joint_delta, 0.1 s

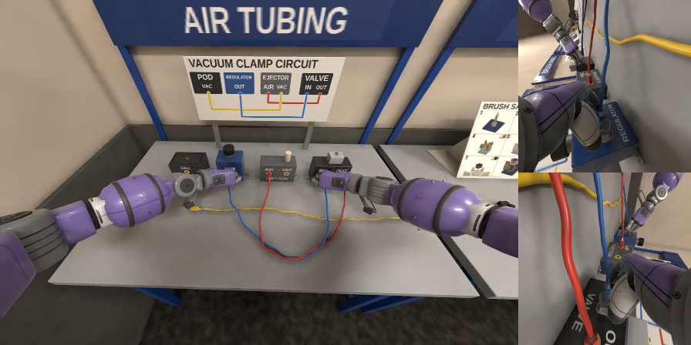R joints 75 53 -90 76 4 14 -6, 609 -230 44, 86 0 -51, -1 100 -1, 3, tips 19 34 106, 19 58 110, 7 45 62, -10 43 55. L joints 67 44 -77 82 89 -7 -98, 608 132 45, 85 -2 -52, 3 100 1, 2, tips 19 -35 106, 18 -58 109, 6 -45 62, -10 -44 55. Torso joints 496. Base. Head 2 45. Camera 131 3 542, 70 2 -71, 3 -100 0

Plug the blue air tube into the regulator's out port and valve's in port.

R499501502503501498499502t500498500i500501500m500500500r500500500 L500501499501496502505502t500501500i500499500m500500500r500500500 B500500500
